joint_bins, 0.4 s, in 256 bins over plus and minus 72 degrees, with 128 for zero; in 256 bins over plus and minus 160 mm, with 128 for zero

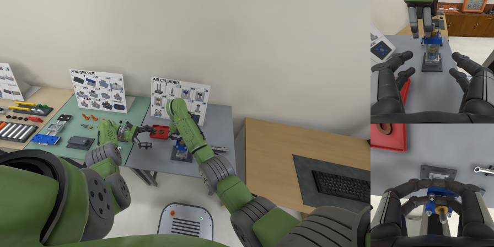R joints -36 17 42 44 135 128 -109, 500 108 150, 0 0 -100, 16 -99 0, 0, tips 18 -6 130, 18 5 130, -18 11 131, -18 -13 130. L joints 39 18 37 14 134 -165 41, 461 258 160, 0 -97 -26, -100 0 0, 72, tips 18 44 147, 18 -44 147, -18 -43 147, -18 44 146. Torso joints 826. Base. Camera 106 13 843, 58 8 -81, 14 -99 0

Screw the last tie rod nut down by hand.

128 128 127 128 128 129 133 0 128 124 129 128 134 130 128 132 130 128 125 129 128 128 128 128 128 128 128 145 128 128 128 128 128 128 128 128 128 128 128 128 128 128 128 128
